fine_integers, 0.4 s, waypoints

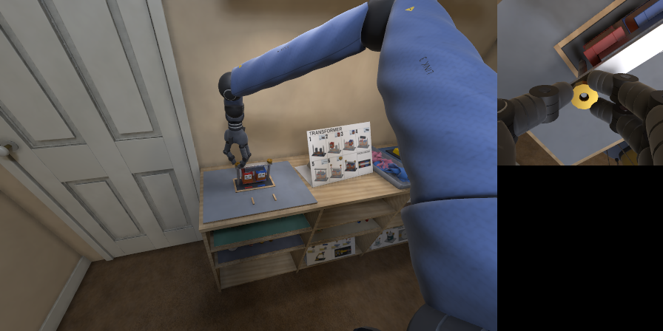R 804 -107 162, 0 0 -100, -62 -78 0, 14, tips 0 -18 176, 15 16 177, -15 21 178. Camera 143 -23 627, 79 -17 -59, -21 -98 0
80404,-10663,16171,-29626,10381,-30,1411,0,-1801,17553,1517,1617,17656,-1517,2102,17794

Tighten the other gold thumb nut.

80384,-10899,16239,-23231,21132,0,16,0,295,16635,1517,332,17135,-1517,39,17005
